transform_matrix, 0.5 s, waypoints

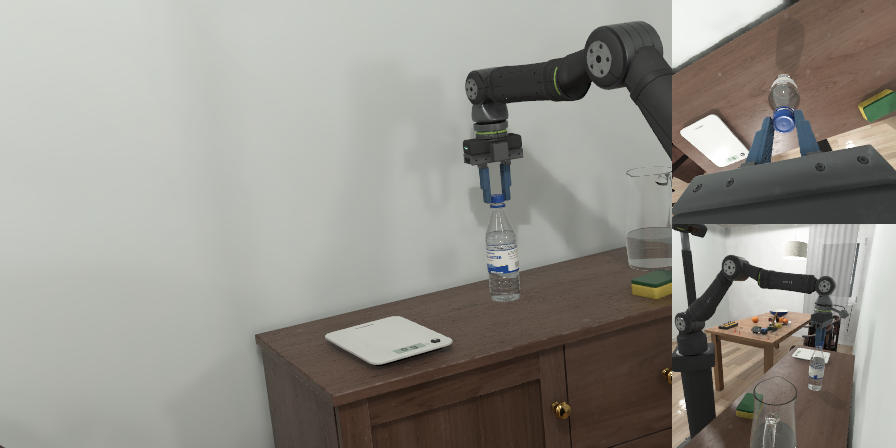R 495 532 1020, 0 0 -100, 59 -81 0, 30. Camera -1491 32 1421, 90 39 -20, 37 -92 -12
matrix: 0.811 0.585 0.003 0.495 0.585 -0.811 0.002 0.532 0.003 0.000 -1.000 1.020; gripper: 0.030

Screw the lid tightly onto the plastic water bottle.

matrix: 0.993 0.120 0.003 0.495 0.120 -0.993 0.001 0.532 0.004 -0.001 -1.000 1.011; gripper: 0.000
